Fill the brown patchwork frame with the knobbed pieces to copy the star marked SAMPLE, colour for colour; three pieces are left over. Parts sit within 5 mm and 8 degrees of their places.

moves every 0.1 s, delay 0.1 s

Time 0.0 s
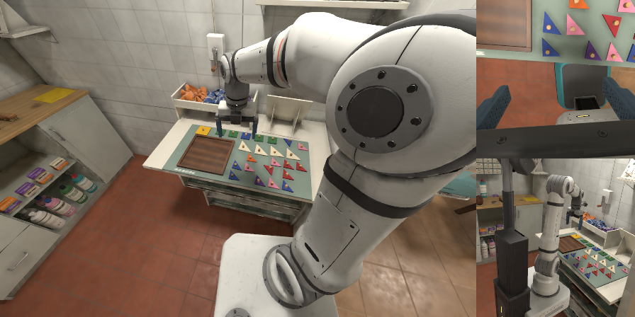C550 R495599359499600500600501490110e529516275

hold
B500500502
B500500507
B500500516
B500500528
R499500499 B500500539
B501500548
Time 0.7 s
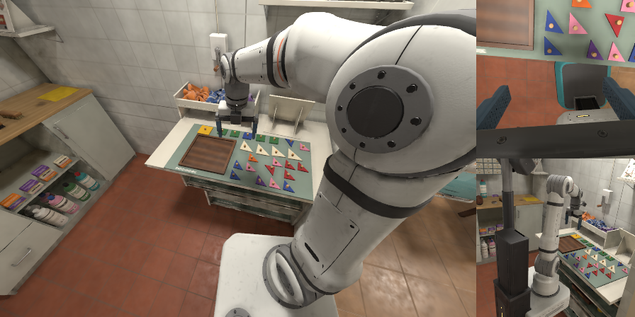C550 R495599359499600500600501490110e529516275

B500501559
R499500500 B500501569
B501501576
B501502585
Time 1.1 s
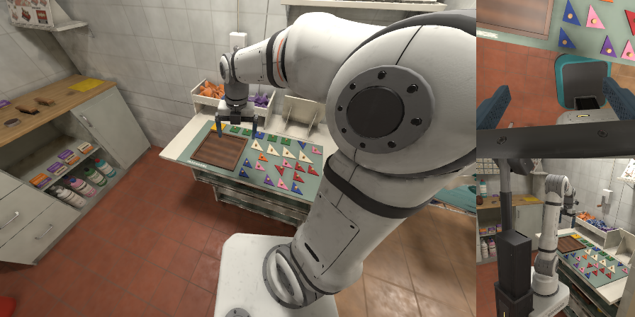C550 R495599359499600500600501490110e529516276

B502502596
R499500500 B502503601
B501503606
R499500499500499500500 B502504612
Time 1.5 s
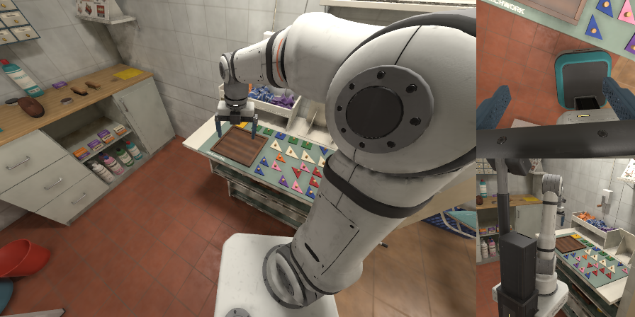C550 R495599359499600500600501490110e528516275

B501505615
B501506618
B501508618
B501508621
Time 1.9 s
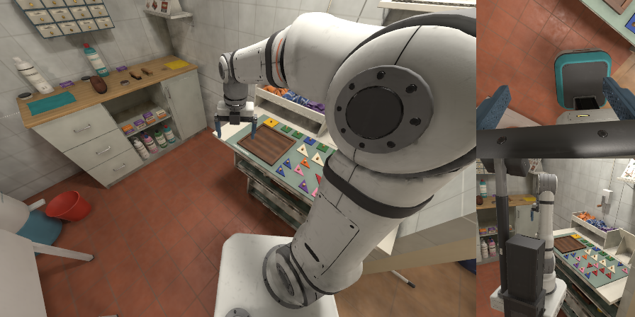C550 R494599359499600500600501491110e528516276

B502510621
B505513615
R497502504 B504510607
B501508603
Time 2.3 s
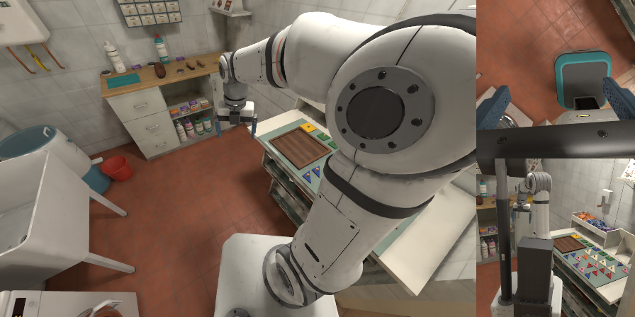C550 R494599359500600500600500491110e529516275

B503512597
B502513591
R499502502 B498509585
B499513580
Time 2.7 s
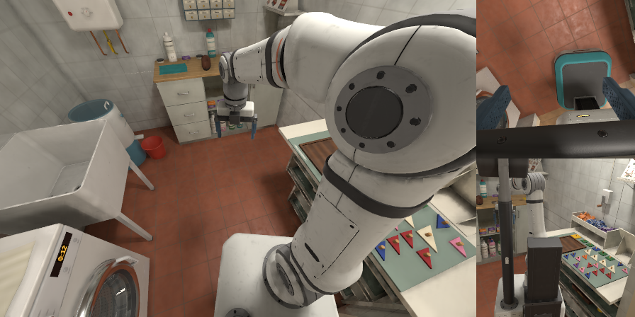C551 R495600359500600500600500491110e530516274

B503517567
R496505506 B499512554
B498512551
R502498498 B498514545
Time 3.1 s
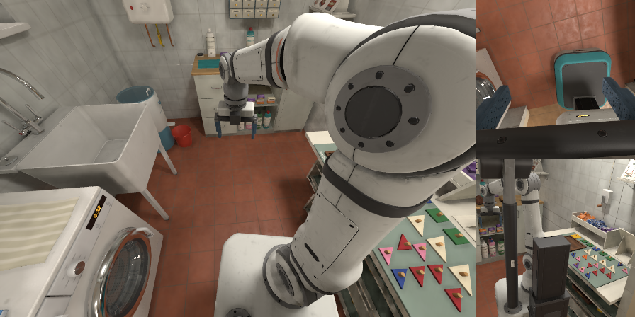C551 R495600359500600500600500491110e529516275

B496514541
R502500500500501500500 B496514536
B497515528
B498515520
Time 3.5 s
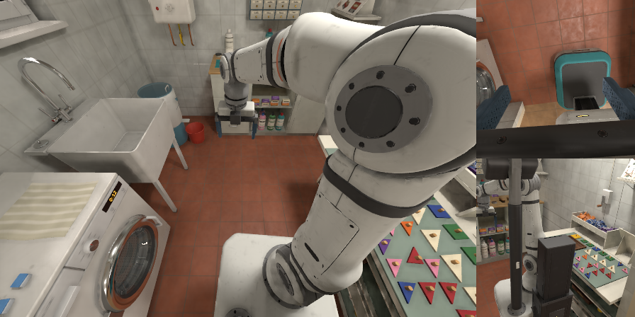C550 R495599359499600501600501490110e528516276

B500515513
R502499499 B508515507
B519516502
R500501502 B530514491
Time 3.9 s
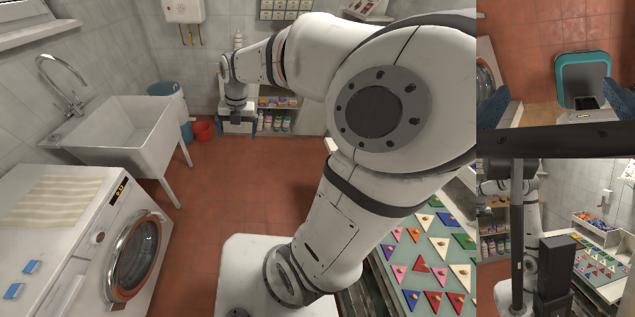C550 R495599360499600501600501490110e528516276

B537512484
B543511482
B546511482
B547510482
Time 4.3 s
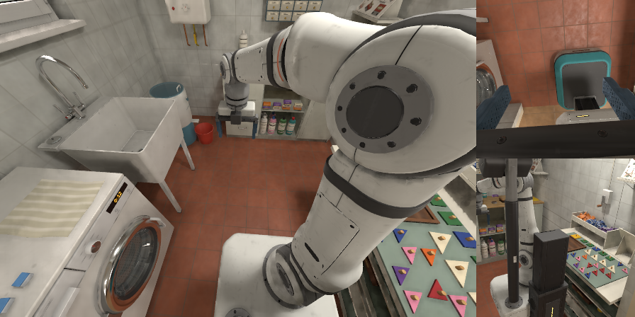C550 R495599359499600501600501490110e529516276

B545510482
B541509482
B534509481
B525508481
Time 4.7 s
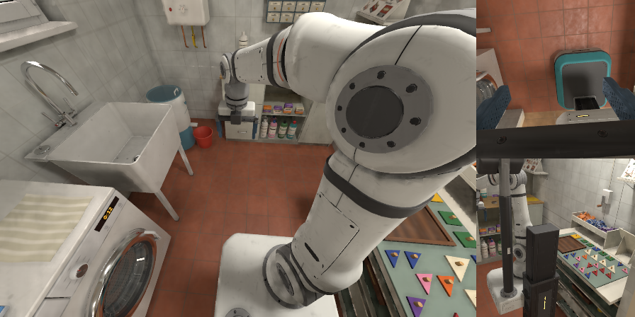C550 R495599359499600500600501490110e529516275

B515508481
B506508479
B501508477
B499507474
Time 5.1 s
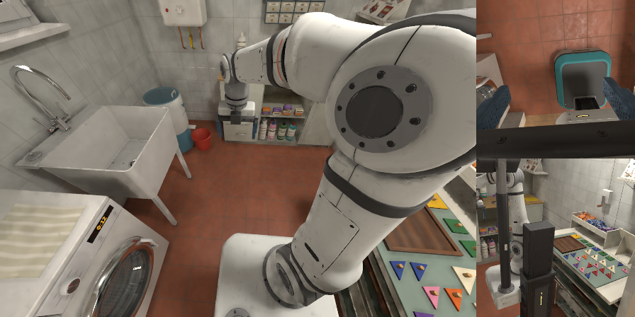C550 R495599359499600500600501490110e529516275

B499507467
B499507459
B500507449
R501500501 B499507438
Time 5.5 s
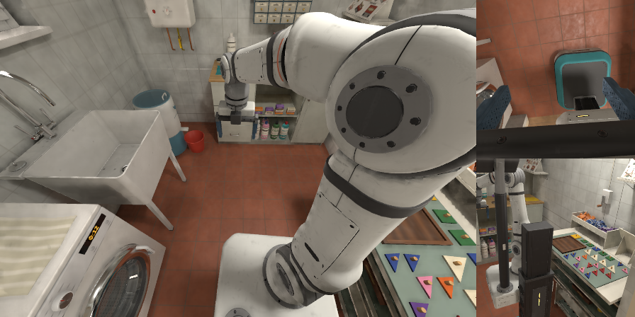C550 R495599359499600500600501490110e529516276

B499507428
R501500500 B499506420
B499505412
B500505403
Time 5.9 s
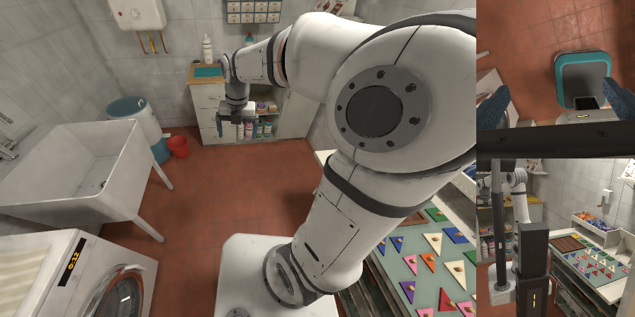C550 R495599359499600500600501490110e529516276

B499505396
R500500500 B500504392
R501500500500501500500 B500503387
R501500500 B500502381
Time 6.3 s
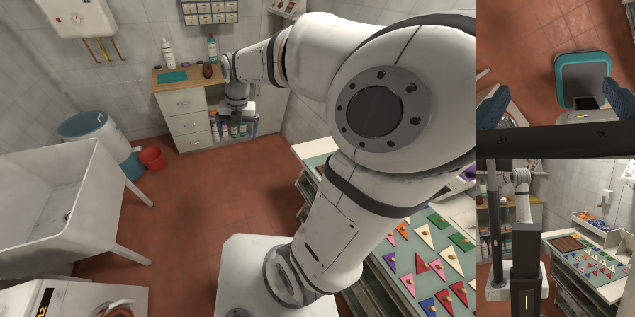C550 R496599359500600500600501490110e529516276

B500502378
B501500377
B501499379
B499501380
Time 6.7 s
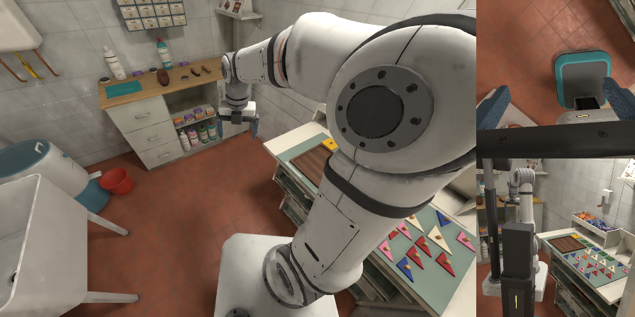C550 R496599359500600501599500489110e529516276

B501498385
B503495392
B501498396
B502496402
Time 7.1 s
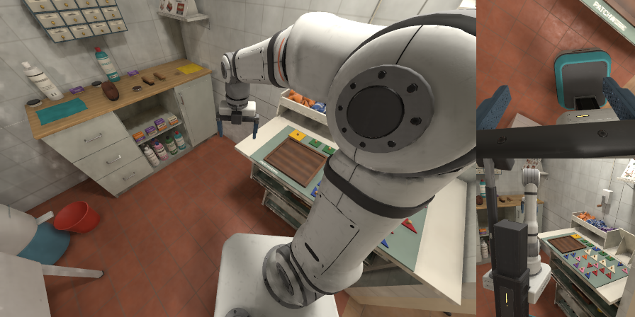C551 R495600359499600500599501489110e527516274

B503493414
B500496420
B499494427
B500491441
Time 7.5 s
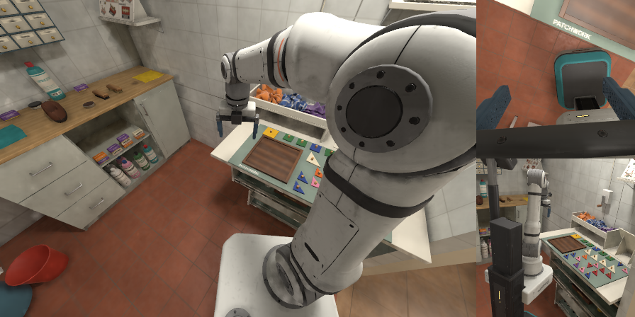C550 R496599359499600500599501489110e529516275

R503501503 B499491448
R497500498500499500500 B499491456
B499490468
R501500501 B498490479
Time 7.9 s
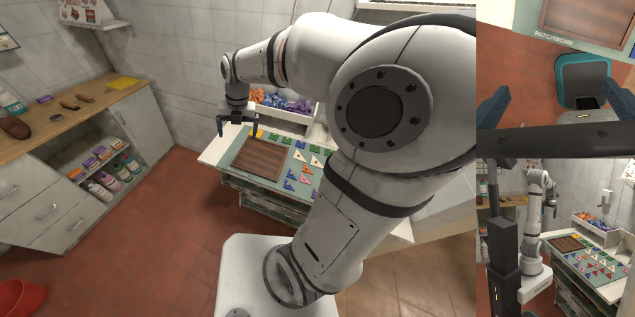C550 R496599359500600500599501490110e529516276

hold
R498499499
R500500500
hold
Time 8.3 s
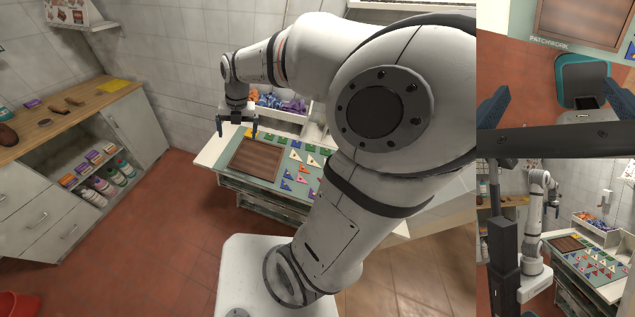C550 R495599359499600500600501490110e529516275

hold
hold
R506500501500497500500 B500500500
R513500502501494499500
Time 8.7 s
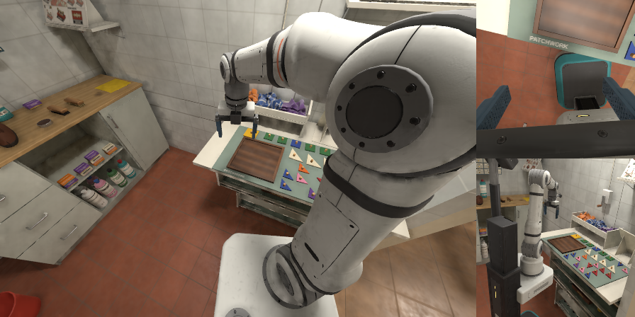C550 R495599359499600500600501490110e528516276

R525501507502489499500
R535500507503484498500
R548499510504479497500
R557501515504475496500
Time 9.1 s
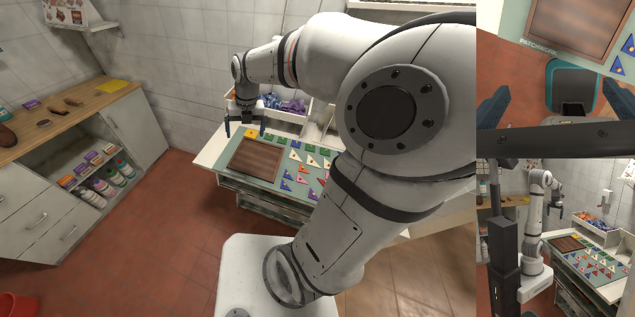C550 R505599361501600503600499506110e531515274

R562501516504473496500
R563500516504473495500
R564499517504473494500
R564499519503473493500
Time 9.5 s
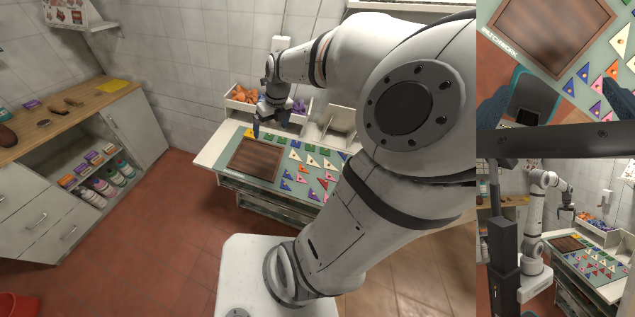C550 R530600367503600509590493543110e534515272

R565499520503473493500
R565499520503473493500
R564499520503473492500
R562500521503473492500
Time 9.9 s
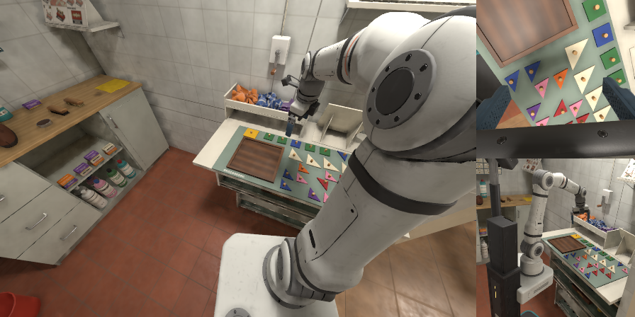C550 R557599374507599516565484574110e538516277

R563501524502473491500
R564501526502474491500
R562500527502474490500
R561500528502474490500
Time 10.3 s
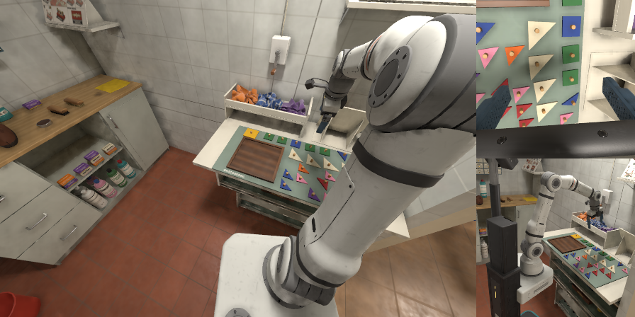C550 R584600383511597522529476592110e545518287

R561500529502474490500
R561501530501474489500
R558500532501475488500
R555499535501476489500
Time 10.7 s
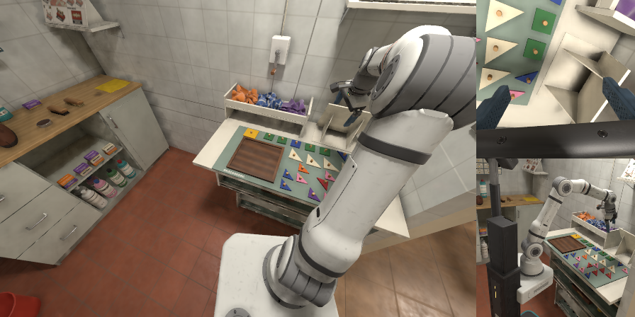C550 R610600394515595528489473596110e557525299

R551499540501479490500
R547500542501483492500
R537500540501489494500
R527501534501494496500
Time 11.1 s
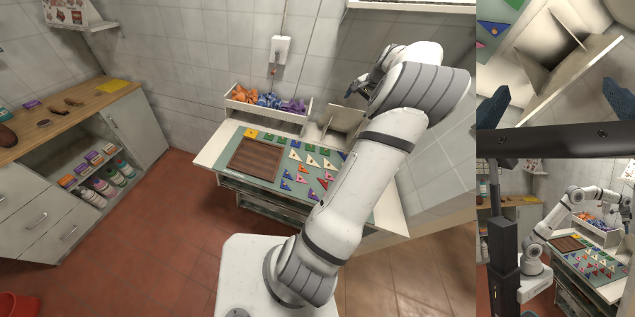C550 R633600410518592534456477587110e571537313

R516500525
R509500516
R504500507
R501500502
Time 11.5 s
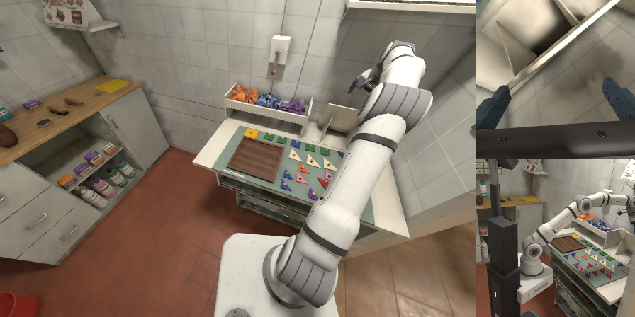C550 R641600420519592535451478584110e578550323

hold
hold
R498500497500503502460
R496500493500507504460
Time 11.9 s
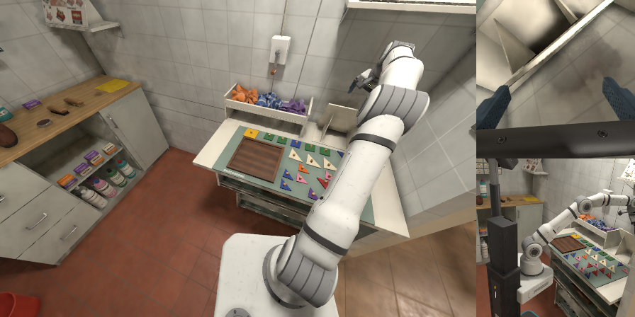C550 R642600421519592535451478584110e578550323

R493501486501515507460
R490502479501522510500
R486502472500529512460
R483502468500534514460
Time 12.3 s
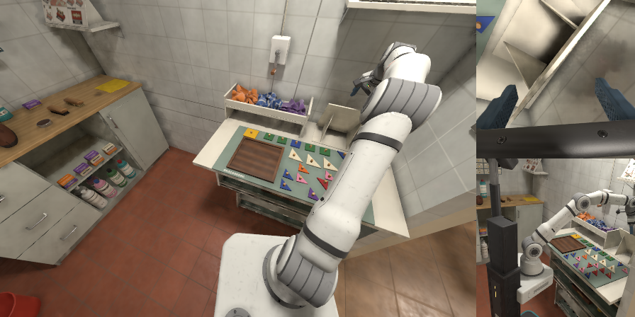C550 R638601414517593532477472593088e576545320

R481505467499537515460
R481509466499538514460
R480514468498539513464
R479518470498539512500
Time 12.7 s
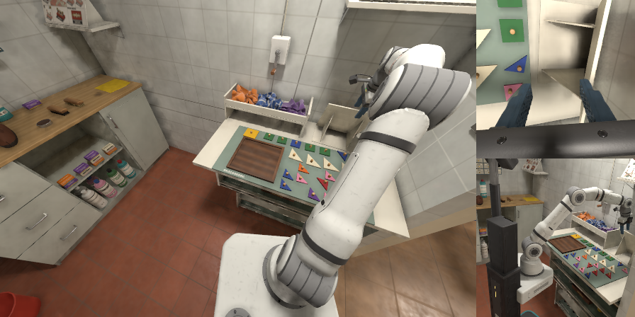C550 R631603402513596525528472592056e571536311

R480524476498539512500
R482530482498540511500
R485536489497540510500
R488539495496540509500
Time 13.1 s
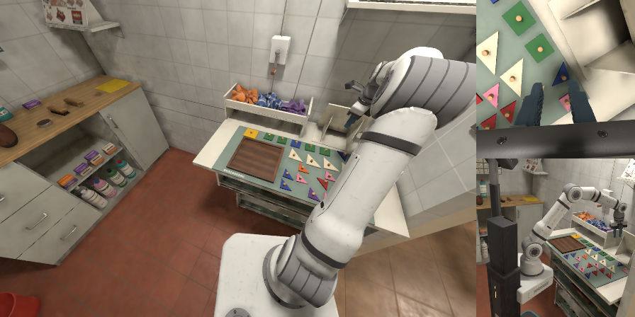C550 R621615392508598516582485555029e567532307

R493540502496540508500
R495539507496539507500
R497539509495538506500
R499538509495536505500
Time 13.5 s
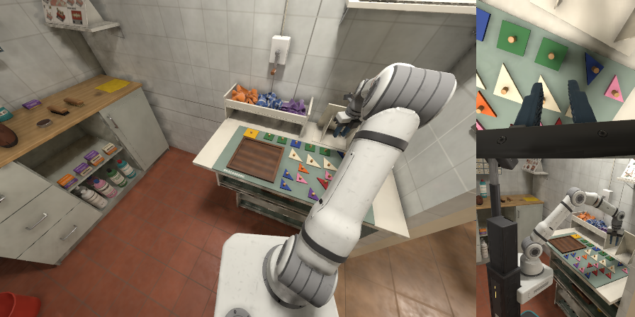C550 R618632393503600507600497501029e570538314

R500537508496529503500
R500535507498522502500
R499530505499513501500
R499525502499506500500
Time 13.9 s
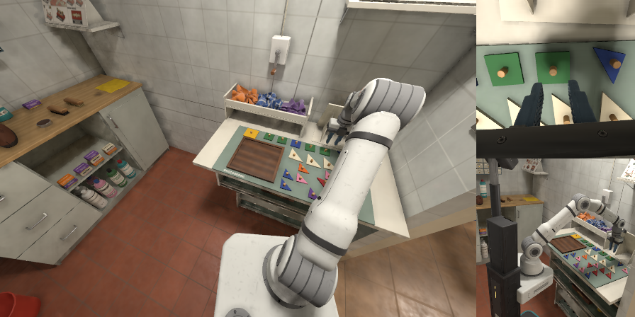C550 R618647397500600501592501462029e574548323

R500516501
R500510500
hold
hold
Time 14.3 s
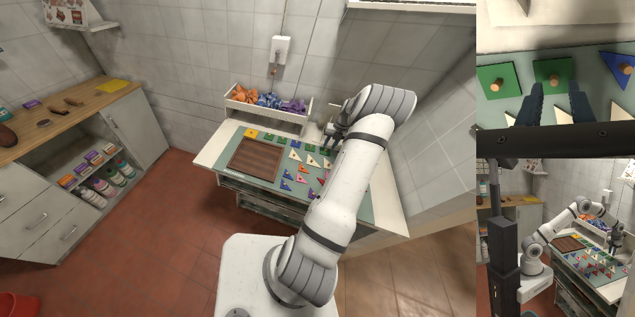C550 R618654397500600500591500459029e575551326

R501500500
hold
hold
hold
R499506500
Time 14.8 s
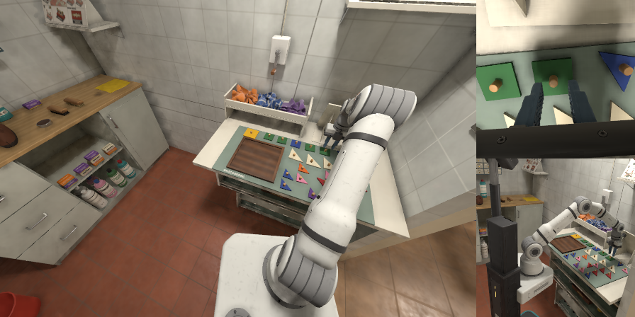C550 R618654397500600500591500460029e576552326

R499513500
R499516500
R499513500
R500509500
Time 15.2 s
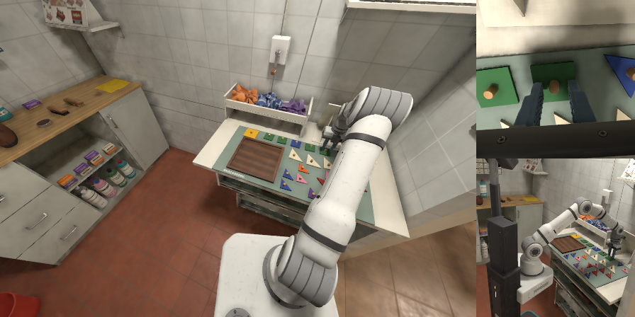C550 R618659397500600500591500460029e576553328

R500505500
hold
hold
R500500499500500500471
hold
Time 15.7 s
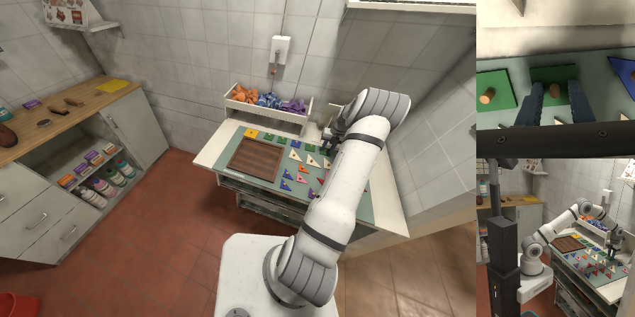C550 R618661397500600500591500460029e577555329

hold
hold
hold
hold
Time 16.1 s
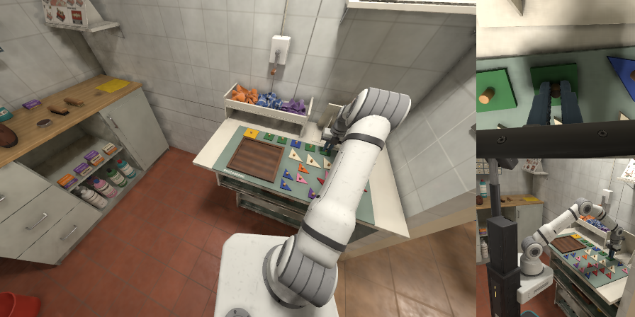C550 R618661397500600500591500460011e577555328

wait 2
R500482500
R499466499
R493463496
R484473493
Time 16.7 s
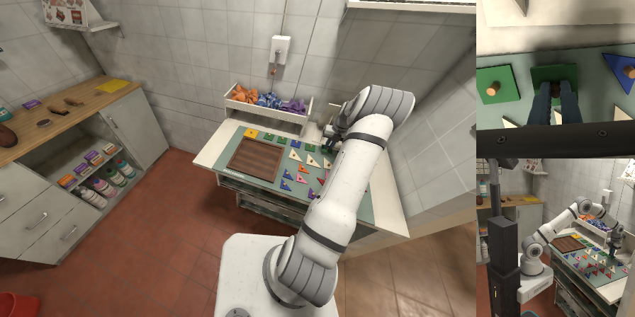C550 R618654397500600500591500460011e575551326

R471485488
R458493482500501501500
R447498477
R439499475
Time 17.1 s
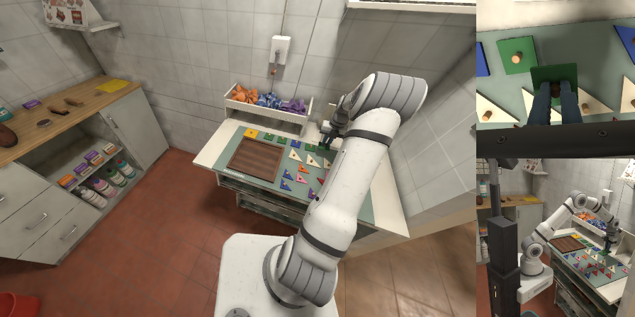C550 R606647392500600501591500459011e568542320

R435499473
R435499473500501500500
R437500473
R437501472
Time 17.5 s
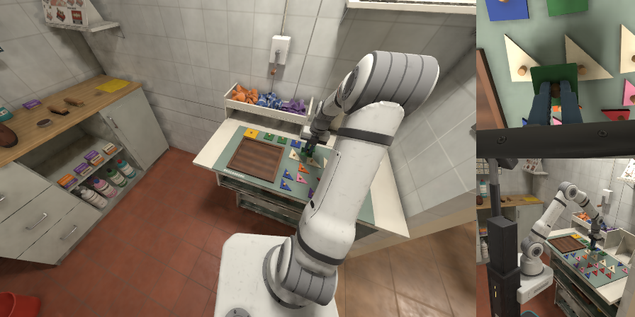C550 R580646382500600501591500458011e554531312

R437503472
R437506472
R440508474499501501500
R445509478
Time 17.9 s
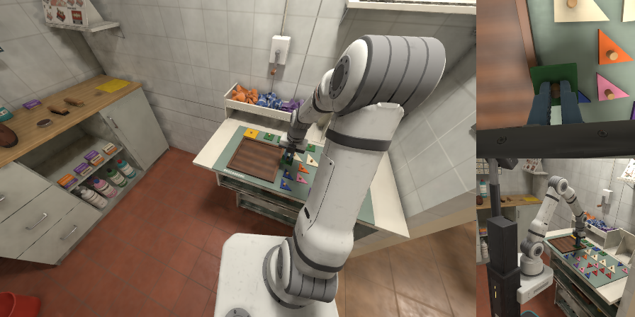C550 R553648370500600501591500458011e542524303

R458510483
R471510488
R485508494
R495506498
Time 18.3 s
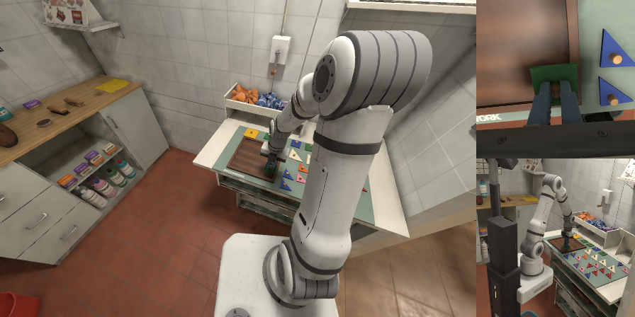C550 R534652363500600501590500457011e535523301

hold
hold
hold
R499505500
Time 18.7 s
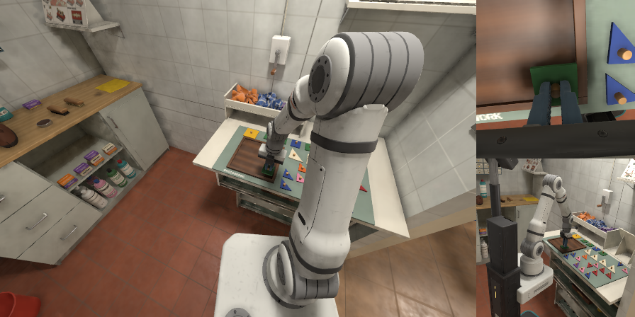C550 R533654362500600500590501457011e534524302

R499510500
R499512500
R500511499
R501508498
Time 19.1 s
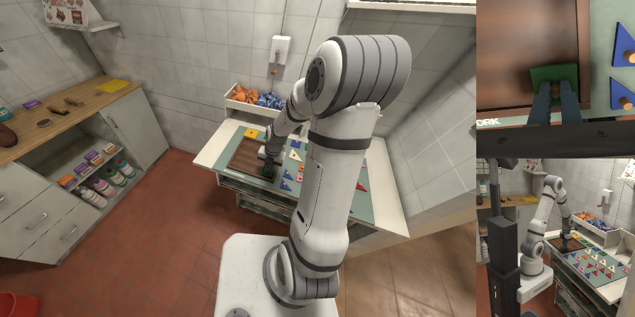C550 R533658362500600500590500457011e534525305

R501504498
R501502497
R502501497
R501500498
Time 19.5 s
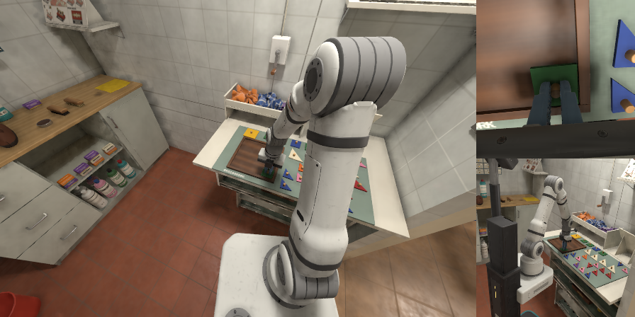C550 R533660361500600500590501457011e534525306

hold
R501500499
hold
R501500499500500500514
R501500499500500500512
hold
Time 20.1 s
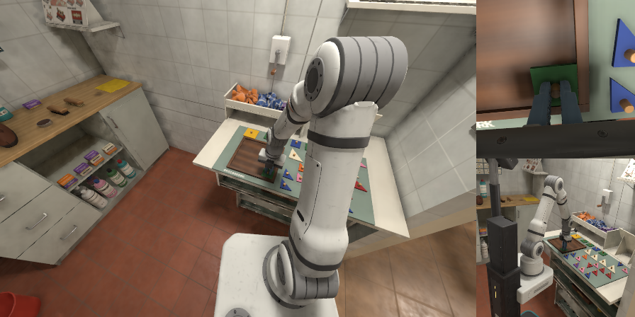C550 R533660361499600501590501457013e534525306

hold
R500498500
R500488500
R500478501
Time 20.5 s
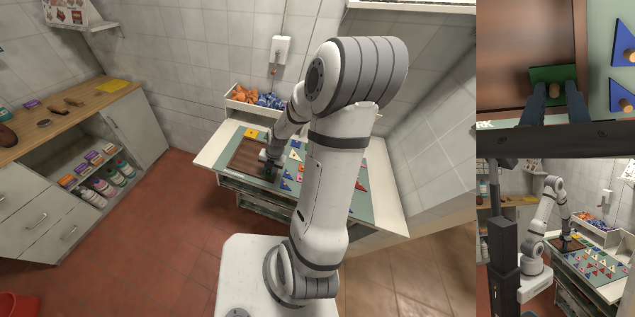C550 R533659360499600500590501457023e534525305

R505477504500498500500
R512483509500496500507
R523492519500494500500
R534497527500491500500
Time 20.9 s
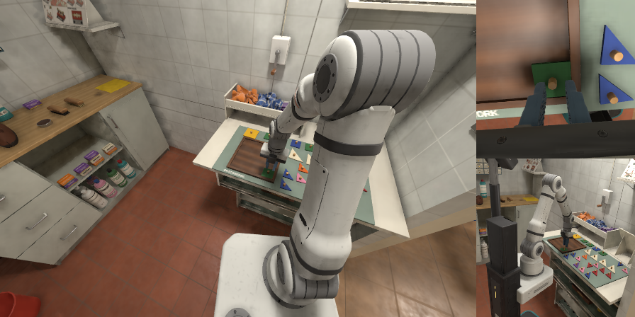C550 R536651362499600501592501460023e535523300

R543501534500488500500
R548502537500486499500
R549504538500486499500
R547505537500487500500
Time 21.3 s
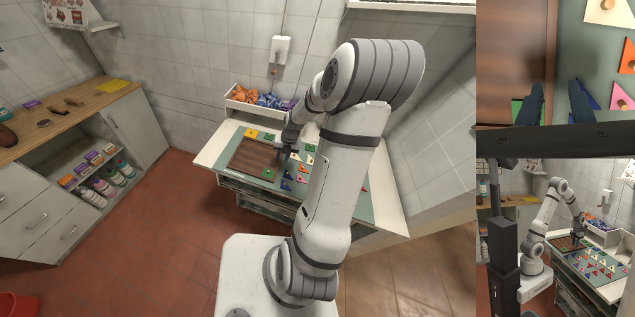C550 R553651375499600500597501475030e543527309

R539506531500489500500
R530505522501492499500
R518503512501495499500
R509502505
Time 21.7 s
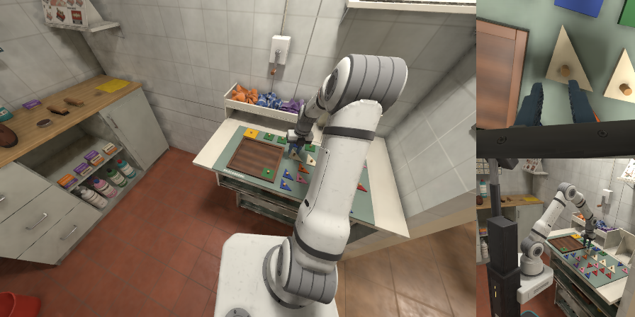C550 R570653388499600500600501491030e551535318

hold
hold
hold
hold
hold
